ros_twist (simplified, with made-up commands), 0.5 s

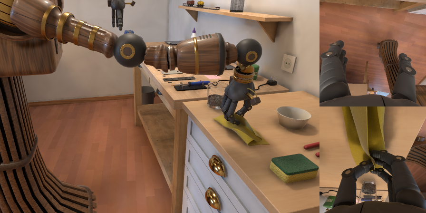R 727 -425 935, 5 15 -99, -100 -6 -6, 1, tips 0 -5 141, 23 4 142, 0 13 144, -23 -2 139. L 435 370 1152, 0 0 -100, 0 -100 0, 126, tips 0 76 145, 23 -74 147, 0 -74 147, -23 -74 147. Camera 280 -1101 1315, 24 88 -41, 97 -25 1

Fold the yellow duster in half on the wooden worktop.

right_twist: {linear: {x: -0.002, y: 0.000, z: 0.001}, angular: {x: 0.00, y: 0.01, z: 0.00}}
right_gripper: {position: 0.000}
right_thumb: {thumb_x: 0.000, thumb_y: 0.000, thumb_z: 0.000}
right_index: {index_x: 0.000, index_y: 0.000, index_z: 0.000}
right_middle: {middle_x: 0.000, middle_y: 0.000, middle_z: 0.000}
right_ring: {ring_x: 0.000, ring_y: 0.000, ring_z: 0.000}
left_twist: {linear: {x: 0.000, y: 0.000, z: 0.000}, angular: {x: 0.00, y: 0.00, z: 0.00}}
left_gripper: {position: 0.126}
left_thumb: {thumb_x: 0.000, thumb_y: 0.000, thumb_z: 0.000}
left_index: {index_x: 0.000, index_y: 0.000, index_z: 0.000}
left_middle: {middle_x: 0.000, middle_y: 0.000, middle_z: 0.000}
left_ring: {ring_x: 0.000, ring_y: 0.000, ring_z: 0.000}
